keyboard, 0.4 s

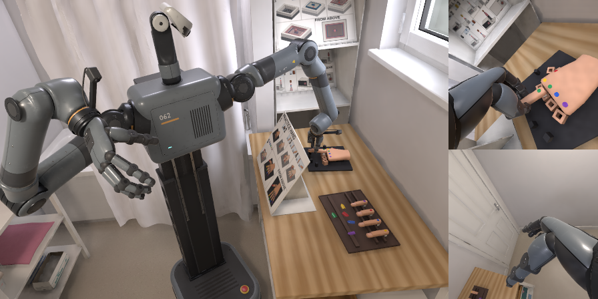R -188 337 484, 79 59 15, 2 22 -98, 96, tips 17 -13 122, 29 106 123, 6 107 125, -18 107 121. L 364 883 1245, -7 100 -3, -13 -4 -99, 12, tips 16 -31 124, 25 -60 125, 6 -60 125, -14 -43 56. Base. Camera 953, -6 56 83, 99 11 0

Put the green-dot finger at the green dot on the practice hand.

L> a3 f8 s1 i2 l5 x12
